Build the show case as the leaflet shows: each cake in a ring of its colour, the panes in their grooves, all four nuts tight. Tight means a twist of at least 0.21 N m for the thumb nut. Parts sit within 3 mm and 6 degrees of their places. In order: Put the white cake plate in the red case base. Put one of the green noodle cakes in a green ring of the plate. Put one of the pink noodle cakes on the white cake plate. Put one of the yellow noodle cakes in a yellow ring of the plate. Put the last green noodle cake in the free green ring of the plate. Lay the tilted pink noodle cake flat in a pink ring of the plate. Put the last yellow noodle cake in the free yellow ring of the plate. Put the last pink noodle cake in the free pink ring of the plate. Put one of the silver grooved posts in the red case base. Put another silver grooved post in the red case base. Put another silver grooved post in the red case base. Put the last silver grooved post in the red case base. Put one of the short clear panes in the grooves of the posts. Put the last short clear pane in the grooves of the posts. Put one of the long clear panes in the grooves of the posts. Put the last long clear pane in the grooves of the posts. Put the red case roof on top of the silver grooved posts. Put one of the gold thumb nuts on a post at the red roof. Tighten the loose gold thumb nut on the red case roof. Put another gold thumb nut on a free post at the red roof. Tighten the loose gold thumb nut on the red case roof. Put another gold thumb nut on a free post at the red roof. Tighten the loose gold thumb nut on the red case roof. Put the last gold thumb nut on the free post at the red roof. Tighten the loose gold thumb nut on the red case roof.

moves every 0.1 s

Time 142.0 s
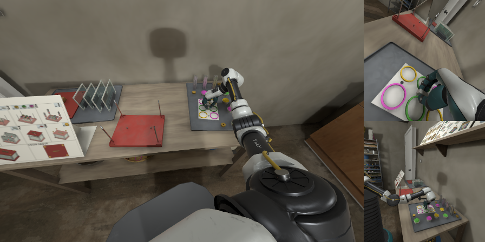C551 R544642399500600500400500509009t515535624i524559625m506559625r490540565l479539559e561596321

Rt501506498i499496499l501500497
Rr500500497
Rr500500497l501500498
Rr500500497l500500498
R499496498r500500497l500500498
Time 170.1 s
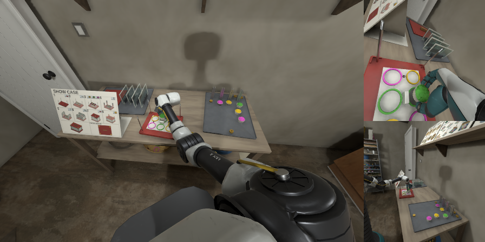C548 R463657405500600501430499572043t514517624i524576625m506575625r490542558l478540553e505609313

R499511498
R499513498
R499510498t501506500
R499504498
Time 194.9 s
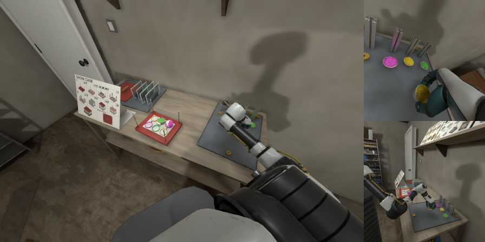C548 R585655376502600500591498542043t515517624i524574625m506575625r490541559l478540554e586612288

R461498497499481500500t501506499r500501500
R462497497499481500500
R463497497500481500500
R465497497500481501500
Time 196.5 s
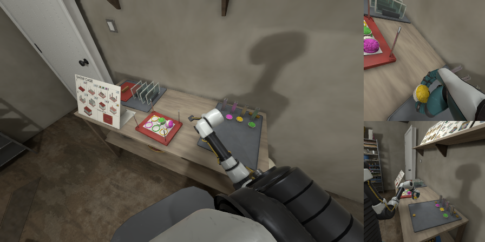C548 R529652375500600500502500600042t516517624i524574625m506575625r490542559l478540554e559630281

R464496500500481501500
R463497500500481501500
R460497501500480501500
R459496501501480501500
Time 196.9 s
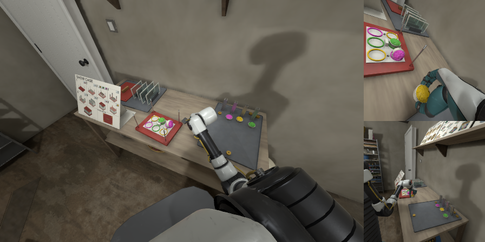C548 R516651375499600500477500597042t516517624i524574625m506575625r490542559l478540554e547633283

R457495501501481500500
R455496501500481500500
R453497501500481500500
R454498500500481500500
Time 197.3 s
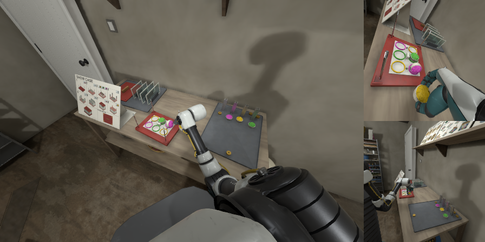C548 R495650376499600500448500585042t516517624i524574625m506575625r490542559l478540554e531633286

R455499500501481500500
R456500500501480501500
R460501500500480501500
R464503501500481500500
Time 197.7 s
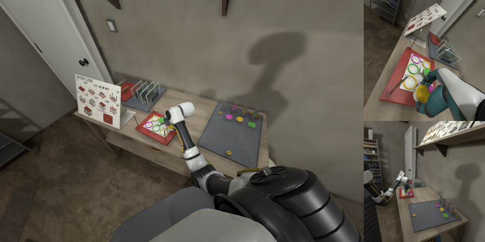C548 R480651376499600500429499570043t516517624i524574625m506575625r490542559l478540554e518629290

R469506501500481500500
R476509500500481500500
R484509499501484500500
R492508499501488501500
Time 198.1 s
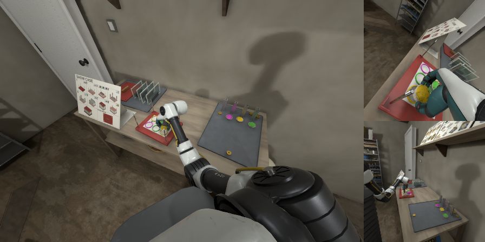C548 R468655377500600500411500546042t516517624i524574625m506575625r490542559l478540554e513626295

R497504499500492501500
R500501499
hold
hold
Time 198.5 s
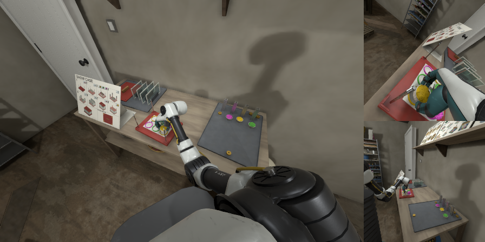C548 R467657377499600499408499540043t516517624i524574625m506575625r490542559l478540554e513625296

hold
hold
R500499498
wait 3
R498504499501500500500
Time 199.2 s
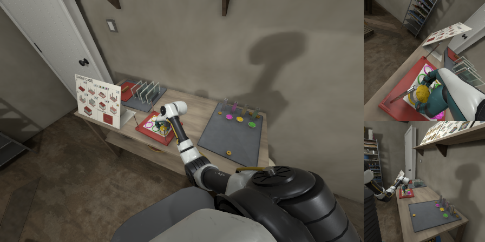C548 R467657377499600499408499540043t516517624i524574625m506575625r490542559l478540554e514625296

R497510498
R498513498501500500500
R499510499
R499505499
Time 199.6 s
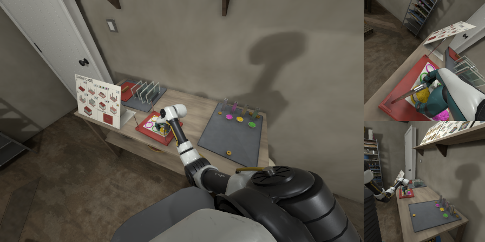C548 R466662377499600501408499540043t516517624i524574625m506575625r490542559l478540554e514626295

hold
hold
hold
Rt500503500i499499500m500498500
Rt501500500i500499500m500499500
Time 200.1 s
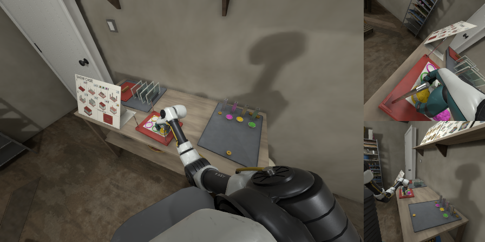C548 R466662377499600501408499540043t516517624i524575625m506576625r490542559l478540554e513626295

Rt500498500i500502500m500502500
Rt500496500i500504500m500504500
Rt499495500i500507500m500507500r500500502l500500501
Rt499496500m500505500r500499504l501498503
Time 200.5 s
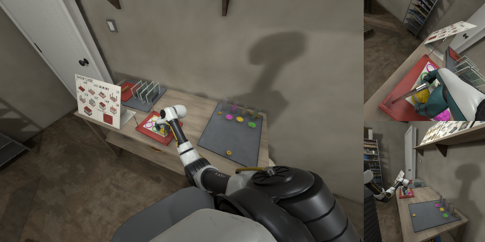C548 R466662377499600501408499540053t516513624i524580625m507581625r490541560l478540554e513626295

Rt499498500r500499505
Rr500499504l501498503
R500491499l500500502
R500478499r500500502
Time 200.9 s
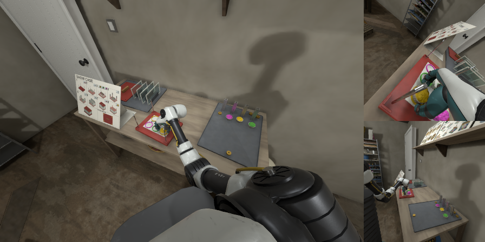C548 R466660377499600501408499540056t515511624i524582625m507582625r490540565l479538558e513626295

R502466499500505500500l500501501
R506460498500511500500l500500501
R514460497500516499500l500500501
R524463497501519499500
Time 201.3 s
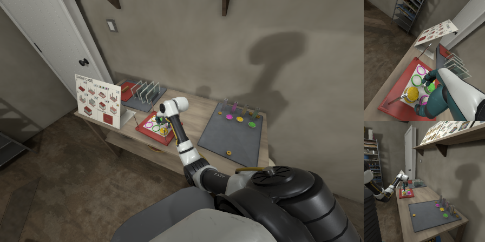C548 R469647376499600501414499552056t515511624i524582625m507582625r490540566l478539559e513626295

R534468497501520500500t500499500i500502500m500501500
R542474498501520500500
R548480500501520499500t500498500i500502500m500502500
R552485501501519499500
